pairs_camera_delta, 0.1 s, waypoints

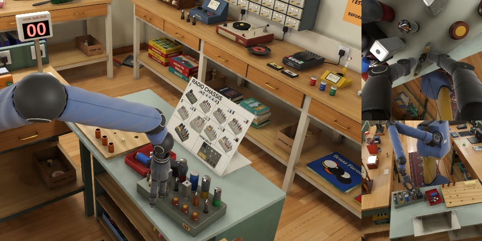R -85 255 1554, -10 69 72, -4 72 -70, 46, tips 0 -22 176, 15 21 178, -15 72 178. Base. Camera 1127, 6 -84 -53

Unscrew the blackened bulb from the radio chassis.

position x=-1 y=-2 z=+1 rotation rx=-1.5 ry=+19.5 rz=+12.2 grip=-1 thumb thumb_x=+0 thumb_y=+0 thumb_z=+0 index index_x=+0 index_y=-1 index_z=-1 middle middle_x=+0 middle_y=+0 middle_z=+0 | base forward=+0 left=+0 turn_left=+0.0
